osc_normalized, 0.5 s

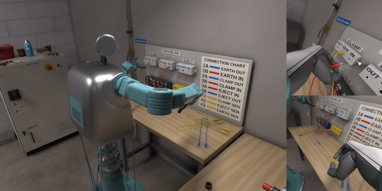R 315 -351 230, -18 39 -90, 91 42 0, 8, tips 17 30 107, 18 63 108, 7 44 74. L 581 263 312, 89 -28 -35, -29 -96 4, 3, tips 18 -32 106, 19 -55 107, 7 -45 62. Base. Camera -460 -1013 790, 56 72 -41, 77 -64 -6

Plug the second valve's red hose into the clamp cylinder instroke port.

[0.000, 0.000, 0.000, 0.000, 0.000, 0.000, 0.84, 0.000, 0.000, 0.000, 0.000, 0.000, 0.000, 0.000, 0.000, 0.000, 0.223, 0.090, 0.213, -0.019, -0.056, 0.462, 1.00, 0.000, 0.000, 0.000, 0.000, 0.000, 0.000, 0.000, 0.000, 0.000, 0.000, 0.000, 0.000]
